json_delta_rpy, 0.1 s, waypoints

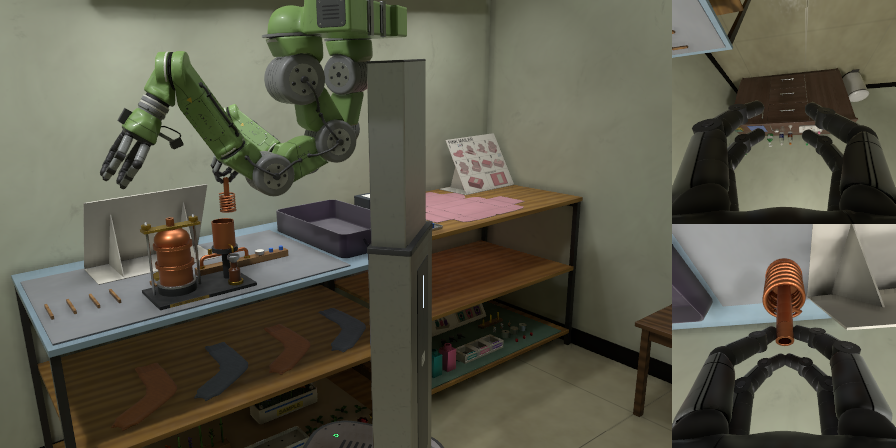R 631 -377 1067, 38 -32 -87, 64 77 0, 13, tips 18 -13 146, 18 16 146, -18 6 145, -18 -4 145. L 373 492 1241, 40 41 -82, -71 71 0, 45, tips 18 31 146, 18 -31 147, -18 -31 147, -18 31 146. Base. Camera -481 1487 1454, 33 -91 -26, -94 -34 -4

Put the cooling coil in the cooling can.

{"right": {"position": {"x": -49.8, "y": 109.6, "z": 40.0}, "rotation": {"roll": 1.1, "pitch": 1.0, "yaw": 9.5}, "grip": 0.00, "thumb": {"thumb_x": 0.1, "thumb_y": 16.2, "thumb_z": -7.5}, "index": {"index_x": 0.0, "index_y": -24.0, "index_z": -11.3}, "middle": {"middle_x": 0.0, "middle_y": -21.4, "middle_z": -12.0}, "ring": {"ring_x": 0.0, "ring_y": 21.7, "ring_z": -13.0}}, "left": {"position": {"x": -1.1, "y": 0.3, "z": -0.1}, "rotation": {"roll": -0.1, "pitch": -0.1, "yaw": 0.0}, "thumb": {"thumb_x": 0.0, "thumb_y": 0.9, "thumb_z": 0.2}, "index": {"index_x": 0.0, "index_y": -0.3, "index_z": 0.1}, "middle": {"middle_x": 0.0, "middle_y": 0.5, "middle_z": 0.3}, "ring": {"ring_x": 0.0, "ring_y": 0.2, "ring_z": 0.4}}}
